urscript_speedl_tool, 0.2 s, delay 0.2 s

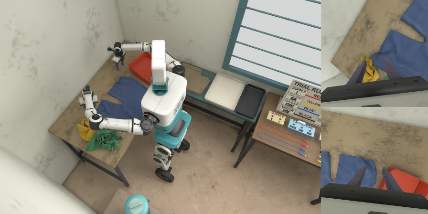R -426 1636 1419, -12 99 6, 47 0 88, 61. L -634 1636 1000, -23 97 12, 94 18 30, 61. Base. Camera 2596, -4 85 52, 100 4 0

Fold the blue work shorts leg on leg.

speedl(in_tool([0.007, -0.004, 0.049, 0.00, -0.03, 0.01]), a=5) # right
rq_move(138) # right
speedl(in_tool([0.008, -0.022, 0.055, 0.04, -0.02, -0.71]), a=5) # left
rq_move(138) # left
set_base([0.000, 0.000, 0.00])
